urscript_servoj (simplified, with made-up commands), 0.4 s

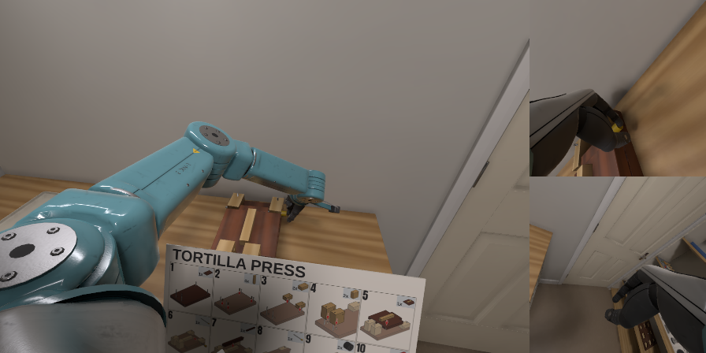R joints 89 44 -46 125 71 -115 65, 419 -201 404, 0 0 -100, 100 0 0, 7, tips 15 31 124, 15 63 125, 7 44 74. L joints 85 45 -115 69 52 -67 88, 546 462 50, -19 18 -97, -68 -74 0, 7, tips 15 -31 124, 15 -62 126, 6 -44 74. Torso joints 393. Base. Head 49 35. Camera 99 67 608, 54 62 -57, 76 -65 0
right: servoj([1.5450, 0.7742, -0.7956, 2.1861, 1.2461, -2.0091, 1.1348])
right: rq_move(237)
right: set_thumb([0.015, 0.031, 0.124])
right: set_index([0.015, 0.063, 0.125])
right: set_middle([0.007, 0.044, 0.074])
left: servoj([1.4852, 0.7788, -2.0080, 1.2094, 0.9026, -1.1698, 1.5323])
left: rq_move(237)
left: set_thumb([0.015, -0.031, 0.124])
left: set_index([0.015, -0.062, 0.126])
left: set_middle([0.006, -0.044, 0.074])
set_torso([0.393])
set_base([0.000, 0.000, 0.0000])
set_head([0.8583, 0.6035])

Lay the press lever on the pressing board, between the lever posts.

right: rq_move(236)
left: servoj([1.6063, 0.8104, -1.9979, 1.3005, 0.9499, -1.2739, 1.4843])
left: set_index([0.015, -0.063, 0.126])
left: set_middle([0.006, -0.044, 0.075])
